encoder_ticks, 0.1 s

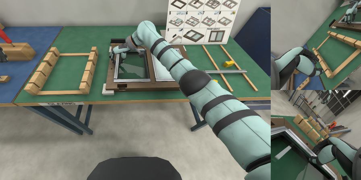R joints 83 12 -30 43 110 -85 -33, 624 80 40, 0 24 -97, 2 97 24, 13, tips 13 27 105, 18 52 105, 3 53 105. L joints 68 123 -46 122 119 -64 47, 443 403 203, 0 0 -100, -100 0 0, 24, tips 13 -21 105, 17 -58 105, 3 -58 105. Torso joints 176. Base. Camera 184 0 430, 56 -2 -83, -3 -100 1
2989,2182,1702,2541,3305,1078,1670,13,13,27,105,18,52,105,3,53,105,2819,3452,1526,3433,3402,1322,2579,24,13,-21,105,17,-58,105,3,-58,105,176,0,0,2048

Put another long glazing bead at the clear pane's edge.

2989,2182,1702,2541,3304,1079,1670,15,13,26,105,18,54,105,3,54,105,2819,3452,1527,3433,3402,1321,2579,24,13,-21,105,17,-58,105,3,-58,105,176,0,0,2048
